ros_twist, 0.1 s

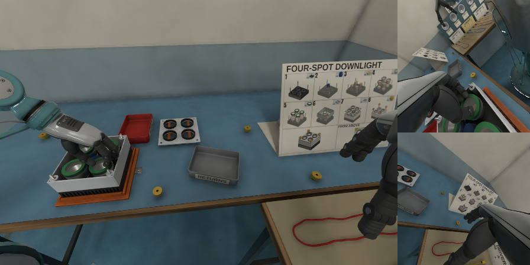R 399 -93 250, 0 0 -100, 100 0 0, 96, tips 15 -12 123, 21 106 124, 4 106 125. L 319 392 103, 0 0 -100, -53 85 0, 21, tips 16 -30 123, 21 -65 125, 4 -68 125. Base. Camera 201 39 438, 67 35 -66, 46 -89 0

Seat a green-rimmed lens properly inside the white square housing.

right_twist: {linear: {x: 0.000, y: 0.000, z: 0.000}, angular: {x: 0.00, y: 0.00, z: 0.00}}
right_gripper: {position: 0.096}
right_thumb: {thumb_x: 0.000, thumb_y: 0.000, thumb_z: 0.000}
right_index: {index_x: 0.000, index_y: 0.000, index_z: 0.000}
right_middle: {middle_x: 0.000, middle_y: 0.000, middle_z: 0.000}
left_twist: {linear: {x: 0.000, y: 0.000, z: 0.000}, angular: {x: 0.00, y: 0.00, z: 0.00}}
left_gripper: {position: 0.030}
left_thumb: {thumb_x: 0.000, thumb_y: 0.000, thumb_z: 0.000}
left_index: {index_x: 0.000, index_y: 0.000, index_z: 0.000}
left_middle: {middle_x: 0.000, middle_y: 0.000, middle_z: 0.000}
cmd_vel: {linear: {x: 0.000, y: 0.000}, angular: {z: 0.00}}
